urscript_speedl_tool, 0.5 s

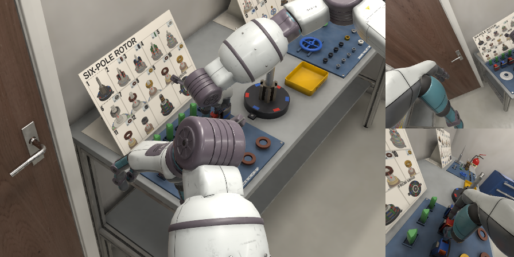R 69 1172 1204, -9 99 7, 64 0 77, 14, tips 22 34 153, 23 82 155, 9 54 93. L -61 806 613, 0 100 0, 86 0 -51, 119, tips 21 14 152, 30 -130 154, 6 -130 154. Camera 1242, 0 72 70, 100 0 0

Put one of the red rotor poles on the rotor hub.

speedl(in_tool([0.000, 0.000, 0.006, 0.00, 0.00, 0.00]), a=5) # right
rq_move(255) # right
set_thumb([0.004, 0.037, -0.013]) # right
set_index([0.005, -0.037, -0.014]) # right
set_middle([0.000, -0.002, -0.009]) # right
speedl(in_tool([0.000, 0.000, 0.000, 0.00, 0.00, 0.00]), a=5) # left
rq_move(0) # left
set_thumb([0.000, 0.000, 0.000]) # left
set_index([0.000, 0.000, 0.000]) # left
set_middle([0.000, 0.000, 0.000]) # left
